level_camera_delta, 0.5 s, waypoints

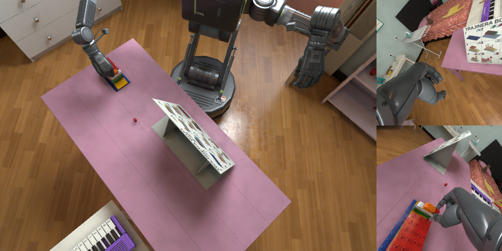R -365 1112 714, 0 100 0, 65 -1 -76, 4, tips 15 33 124, 16 59 125, 7 45 63, -11 43 56, -22 42 51. L 431 815 513, 0 100 0, 8 0 100, 26, tips 15 -26 124, 21 -67 126, 4 -67 125, -12 -68 122, -28 -70 109. Base. Camera 1223, 2 93 37, 100 -3 0

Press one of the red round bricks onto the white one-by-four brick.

R500502500500500500509t500493500i500508500m500500502r500499501l500499501 L500500500t500500500i500500500m500500500r500499500l500500500 B500500500
